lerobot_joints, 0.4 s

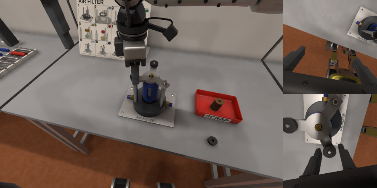R joints 108 6 -96 89 -72 86 -19, 395 50 180, 0 1 -100, -98 -19 0, 38. L joints -16 134 43 114 -44 89 -134, 331 229 314, 0 0 -100, 0 -100 0, 110. Torso joints 407. Base. Head 5 50. Camera 117 7 426, 64 6 -77, 9 -100 0
{"right_j1.pos": 108.1, "right_j2.pos": 5.9, "right_j3.pos": -96.0, "right_j4.pos": 89.0, "right_j5.pos": -71.8, "right_j6.pos": 86.0, "right_j7.pos": -19.4, "right_grip.pos": 35, "left_j1.pos": -15.6, "left_j2.pos": 133.6, "left_j3.pos": 42.6, "left_j4.pos": 114.1, "left_j5.pos": -44.0, "left_j6.pos": 88.8, "left_j7.pos": -133.8, "left_grip.pos": 100, "t1.pos": 407.1, "forward.pos": 0.0, "left.pos": 0.0, "turn_left.pos": 0.0, "pan.pos": 4.9, "tilt.pos": 50.0}

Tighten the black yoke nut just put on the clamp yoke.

{"right_j1.pos": 105.0, "right_j2.pos": 5.9, "right_j3.pos": -92.8, "right_j4.pos": 88.9, "right_j5.pos": -75.0, "right_j6.pos": 88.9, "right_j7.pos": -65.3, "right_grip.pos": 35, "left_j1.pos": -15.6, "left_j2.pos": 133.6, "left_j3.pos": 42.6, "left_j4.pos": 114.1, "left_j5.pos": -44.0, "left_j6.pos": 88.7, "left_j7.pos": -133.8, "left_grip.pos": 100, "t1.pos": 407.4, "forward.pos": 0.0, "left.pos": 0.0, "turn_left.pos": 0.0, "pan.pos": 4.9, "tilt.pos": 49.9}
